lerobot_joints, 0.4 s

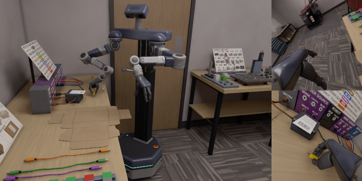R joints 53 63 -128 120 20 -107 144, 346 -243 36, 9 -2 -100, 47 -88 6, 10, tips 15 32 125, 23 57 125, 7 58 125, -10 41 57, -21 40 52. L joints 53 83 -91 98 48 -104 116, 504 333 181, 7 -1 -100, -28 -96 -1, 96, tips 15 12 123, 24 -104 125, 6 -106 125, -10 -40 66, -21 -39 59. Torso joints 651. Base. Camera 1525 942 667, -79 -51 -35, -55 84 2
{"right_j1.pos": 53.3, "right_j2.pos": 62.8, "right_j3.pos": -127.9, "right_j4.pos": 119.8, "right_j5.pos": 19.5, "right_j6.pos": -106.9, "right_j7.pos": 144.2, "right_grip.pos": 11, "right_thumb_x.pos": 15.3, "right_thumb_y.pos": 32.3, "right_thumb_z.pos": 124.6, "right_index_x.pos": 23.4, "right_index_y.pos": 57.3, "right_index_z.pos": 125.1, "right_middle_x.pos": 7.1, "right_middle_y.pos": 58.1, "right_middle_z.pos": 125.4, "right_ring_x.pos": -10.2, "right_ring_y.pos": 41.3, "right_ring_z.pos": 57.1, "right_little_x.pos": -21.4, "right_little_y.pos": 40.4, "right_little_z.pos": 51.7, "left_j1.pos": 52.8, "left_j2.pos": 83.2, "left_j3.pos": -91.3, "left_j4.pos": 98.1, "left_j5.pos": 48.0, "left_j6.pos": -104.0, "left_j7.pos": 116.0, "left_grip.pos": 100, "left_thumb_x.pos": 15.2, "left_thumb_y.pos": 12.4, "left_thumb_z.pos": 122.7, "left_index_x.pos": 23.6, "left_index_y.pos": -104.2, "left_index_z.pos": 124.8, "left_middle_x.pos": 6.4, "left_middle_y.pos": -106.2, "left_middle_z.pos": 125.5, "left_ring_x.pos": -9.9, "left_ring_y.pos": -40.1, "left_ring_z.pos": 66.2, "left_little_x.pos": -21.5, "left_little_y.pos": -39.4, "left_little_z.pos": 59.4, "t1.pos": 651.3, "forward.pos": 0.0, "left.pos": 0.0, "turn_left.pos": 0.0}

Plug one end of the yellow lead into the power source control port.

{"right_j1.pos": 51.0, "right_j2.pos": 70.9, "right_j3.pos": -100.8, "right_j4.pos": 115.7, "right_j5.pos": 46.8, "right_j6.pos": -115.5, "right_j7.pos": 146.0, "right_grip.pos": 1, "right_thumb_x.pos": 16.9, "right_thumb_y.pos": 53.9, "right_thumb_z.pos": 116.6, "right_index_x.pos": 22.2, "right_index_y.pos": 48.0, "right_index_z.pos": 121.4, "right_middle_x.pos": 6.0, "right_middle_y.pos": 48.3, "right_middle_z.pos": 120.6, "right_ring_x.pos": -10.6, "right_ring_y.pos": 41.6, "right_ring_z.pos": 56.8, "right_little_x.pos": -21.1, "right_little_y.pos": 40.6, "right_little_z.pos": 51.5, "left_j1.pos": 52.8, "left_j2.pos": 83.1, "left_j3.pos": -91.3, "left_j4.pos": 98.1, "left_j5.pos": 48.0, "left_j6.pos": -103.9, "left_j7.pos": 116.1, "left_grip.pos": 100, "left_thumb_x.pos": 15.1, "left_thumb_y.pos": 12.3, "left_thumb_z.pos": 122.7, "left_index_x.pos": 23.8, "left_index_y.pos": -106.1, "left_index_z.pos": 124.8, "left_middle_x.pos": 6.5, "left_middle_y.pos": -106.9, "left_middle_z.pos": 125.3, "left_ring_x.pos": -9.9, "left_ring_y.pos": -40.2, "left_ring_z.pos": 66.0, "left_little_x.pos": -21.3, "left_little_y.pos": -39.5, "left_little_z.pos": 59.4, "t1.pos": 651.6, "forward.pos": -0.1, "left.pos": 0.1, "turn_left.pos": 0.0}
